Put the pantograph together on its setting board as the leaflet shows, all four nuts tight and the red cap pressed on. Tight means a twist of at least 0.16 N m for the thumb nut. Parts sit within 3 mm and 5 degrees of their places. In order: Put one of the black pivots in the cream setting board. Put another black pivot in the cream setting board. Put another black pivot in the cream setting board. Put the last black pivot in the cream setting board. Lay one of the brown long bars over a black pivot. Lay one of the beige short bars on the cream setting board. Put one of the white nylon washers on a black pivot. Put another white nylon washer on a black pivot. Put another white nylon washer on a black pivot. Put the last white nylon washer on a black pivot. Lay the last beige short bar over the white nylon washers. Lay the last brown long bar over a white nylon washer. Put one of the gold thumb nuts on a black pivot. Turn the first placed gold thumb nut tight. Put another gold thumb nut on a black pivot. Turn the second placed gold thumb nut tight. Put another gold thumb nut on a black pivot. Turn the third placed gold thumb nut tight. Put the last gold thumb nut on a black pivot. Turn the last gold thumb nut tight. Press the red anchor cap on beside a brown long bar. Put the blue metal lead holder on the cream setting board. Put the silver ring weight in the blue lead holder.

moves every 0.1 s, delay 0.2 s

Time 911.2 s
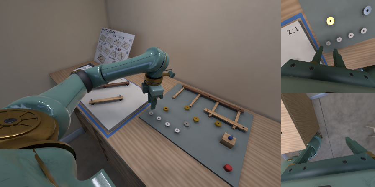C539 R636555200500600500574500432110e607529140 L513596345499600500523501403034e444562342

L499502500
L499511500
L499521501
L499527501
L499527500e499521492
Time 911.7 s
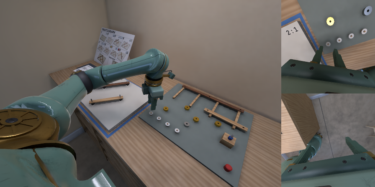C539 R636555200500600500574500432110e607529140 L513598345500600500523501403034e444563342

L500521499
L500514500
L500507500
hold
hold
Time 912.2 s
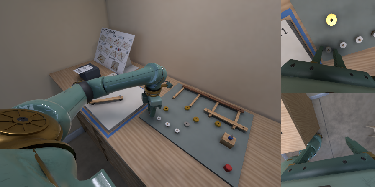C539 R636556200500600500574500432110e607529140 L513610346500600500523500403034e443572338

L499499500500500500466
hold
hold
hold
hold
